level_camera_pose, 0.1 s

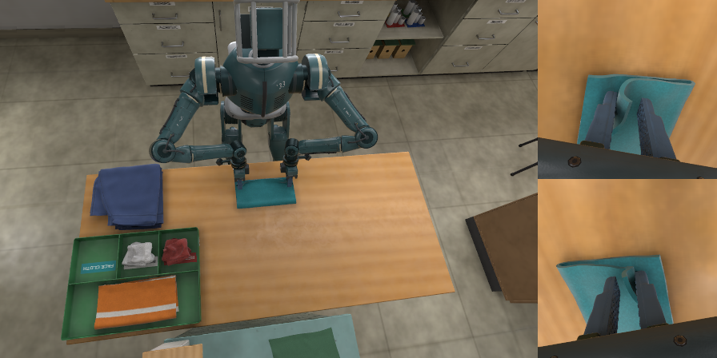R -31 1294 504, 5 91 -41, -11 41 91, 18. L 200 1294 526, 5 91 -40, 11 -41 -91, 23. Base. Camera 1323, 7 92 38, 100 -8 0
R492823376505591459489541591018 L550823381505591460511459409023 B500500500

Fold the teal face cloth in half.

R492823376505591459490541591044 L550823382505591460511459409044
